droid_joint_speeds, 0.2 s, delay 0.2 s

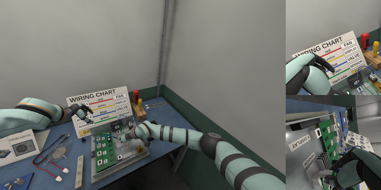R joints 64 19 -75 79 -111 35 109, 462 132 67, 47 28 -84, -42 91 6, 0, tips 12 31 104, 13 49 105, 5 38 53. L joints 39 92 -24 140 83 -78 126, 421 253 312, 21 -43 -88, -90 -43 -1, 33, tips 12 -8 104, 12 -71 105, 5 -36 62. Torso joints 297. Base. Camera 122 5 644, 82 3 -57, 3 -100 0

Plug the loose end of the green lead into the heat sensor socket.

[0.03, -0.09, 0.04, -0.21, 0.18, 0.03, -0.23, 1.00, 0.000, 0.000, 0.000, 0.000, 0.000, 0.000, 0.000, 0.000, 0.000, 0.00, 0.00, 0.00, 0.00, 0.00, 0.00, 0.00, 0.58, 0.000, 0.000, 0.000, 0.000, 0.000, 0.000, 0.000, 0.000, 0.000, 0.000, 0.000, 0.000, 0.00]
